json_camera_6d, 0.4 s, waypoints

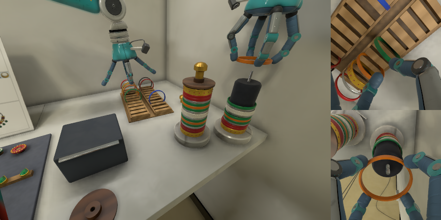R 194 -116 281, 0 85 52, 95 16 -26, 63, tips 0 -38 123, 38 0 123, 0 38 123, -38 0 123. L -131 -112 481, 9 83 55, 39 48 -79, 15, tips 0 15 123, 96 0 109, 0 -14 123, -91 0 113. Base. Head 34 31. Camera 1064, 0 -85 -52
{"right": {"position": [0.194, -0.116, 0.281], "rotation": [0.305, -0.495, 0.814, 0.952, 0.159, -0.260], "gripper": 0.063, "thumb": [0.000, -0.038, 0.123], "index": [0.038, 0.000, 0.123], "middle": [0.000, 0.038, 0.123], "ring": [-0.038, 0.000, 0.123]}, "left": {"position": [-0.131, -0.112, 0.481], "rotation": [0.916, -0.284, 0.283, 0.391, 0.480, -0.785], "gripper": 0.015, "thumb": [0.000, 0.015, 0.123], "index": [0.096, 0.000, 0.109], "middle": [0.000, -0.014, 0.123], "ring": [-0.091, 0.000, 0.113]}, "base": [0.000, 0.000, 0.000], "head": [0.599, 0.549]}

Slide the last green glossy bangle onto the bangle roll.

{"right": {"position": [0.199, -0.109, 0.284], "rotation": [0.307, -0.498, 0.811, 0.952, 0.160, -0.262], "gripper": 0.048, "thumb": [0.000, -0.035, 0.122], "index": [0.032, 0.000, 0.122], "middle": [0.000, 0.032, 0.122], "ring": [-0.033, 0.000, 0.122]}, "left": {"position": [-0.130, -0.106, 0.484], "rotation": [0.916, -0.284, 0.284, 0.392, 0.481, -0.785], "gripper": 0.015, "thumb": [0.000, 0.015, 0.123], "index": [0.097, 0.000, 0.108], "middle": [0.000, -0.014, 0.123], "ring": [-0.095, 0.000, 0.109]}, "base": [0.000, 0.000, 0.000], "head": [0.599, 0.550]}
